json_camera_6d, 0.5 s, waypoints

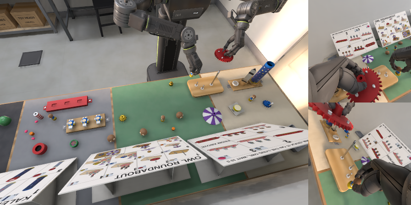R 216 -174 816, -3 49 87, 62 69 -37, 14, tips 13 24 104, 19 51 106, 5 51 105, -9 36 47, -19 36 43. L 374 -263 771, -44 53 73, -24 -85 48, 14, tips 12 -25 104, 19 -50 106, 5 -53 105, -8 -36 47, -18 -35 43. Base. Camera 726, 3 -49 -87
{"right": {"position": [0.216, -0.174, 0.816], "rotation": [0.782, -0.532, 0.325, 0.623, 0.688, -0.372], "gripper": 0.014, "thumb": [0.013, 0.024, 0.104], "index": [0.019, 0.051, 0.106], "middle": [0.005, 0.051, 0.105], "ring": [-0.009, 0.036, 0.047], "little": [-0.019, 0.036, 0.043]}, "left": {"position": [0.374, -0.263, 0.771], "rotation": [-0.868, -0.038, -0.495, -0.235, -0.847, 0.477], "gripper": 0.014, "thumb": [0.012, -0.025, 0.104], "index": [0.019, -0.050, 0.106], "middle": [0.005, -0.053, 0.105], "ring": [-0.008, -0.036, 0.047], "little": [-0.018, -0.035, 0.043]}, "base": [0.000, 0.000, 0.000]}

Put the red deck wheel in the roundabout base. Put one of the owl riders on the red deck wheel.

{"right": {"position": [0.216, -0.174, 0.816], "rotation": [0.782, -0.533, 0.323, 0.623, 0.687, -0.373], "gripper": 0.000, "thumb": [0.014, 0.043, 0.098], "index": [0.018, 0.040, 0.102], "middle": [0.004, 0.043, 0.102], "ring": [-0.008, 0.035, 0.047], "little": [-0.018, 0.035, 0.043]}, "left": {"position": [0.359, -0.224, 0.755], "rotation": [-0.870, -0.038, -0.492, -0.232, -0.849, 0.476], "gripper": 0.000, "thumb": [0.015, -0.037, 0.101], "index": [0.018, -0.043, 0.104], "middle": [0.005, -0.047, 0.103], "ring": [-0.008, -0.035, 0.048], "little": [-0.018, -0.035, 0.043]}, "base": [0.000, 0.001, 0.000]}
